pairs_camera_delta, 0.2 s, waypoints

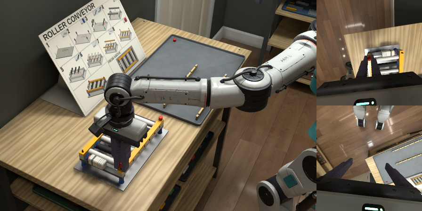R 419 -398 1477, -4 76 64, -86 30 -41, 128. L -100 160 1100, -4 76 65, -89 -32 33, 12. Base. Camera 1732, 4 -76 -64

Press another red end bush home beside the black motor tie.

R: position x=+0 y=+1 z=+0 | L: position x=-1 y=-2 z=-4 rotation rx=-0.4 ry=-0.2 rz=+0.2 grip=-12 | base forward=+0 left=+0 turn_left=+0.0
